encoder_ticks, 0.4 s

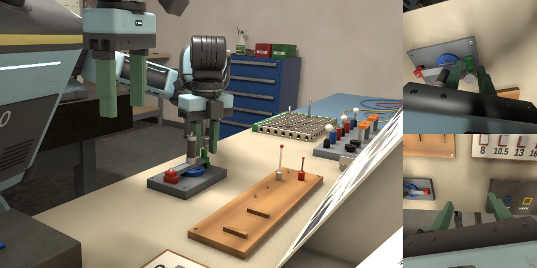R joints 137 34 -81 108 -70 103 -103, 440 -131 212, 0 0 -100, 0 -100 0, 70. L joints 96 35 -56 112 78 -115 27, 469 170 62, 0 1 -100, 66 75 1, 32. Torso joints 376. Camera 696 -588 310, -29 92 -26, 95 31 4
3608,2437,1126,3275,1254,3218,880,70,3137,2443,1406,3322,2934,739,2360,32,376

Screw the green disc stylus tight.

3608,2437,1126,3275,1254,3218,880,70,3134,2442,1410,3322,2933,736,2411,32,376
